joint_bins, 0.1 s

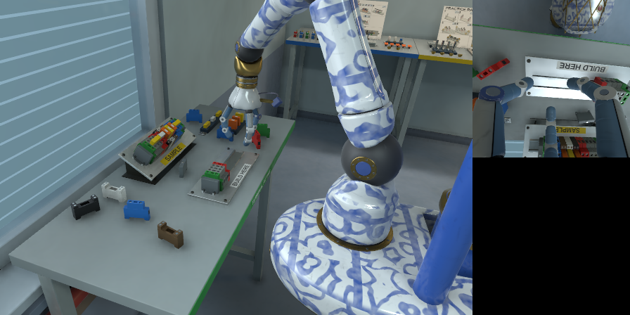R joints 20 21 -27 111 15 51 -115, 371 -273 90, 2 3 -100, 50 87 4, 61, tips 0 -40 147, 32 18 147, -33 18 147. Torso joints 508. Base. Camera 185 649 551, 19 -85 -49, -97 -23 4

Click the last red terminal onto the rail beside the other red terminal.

135 135 123 120 131 131 136 104 128 129 128 128 128 128 128 128 128 128 128 128 128
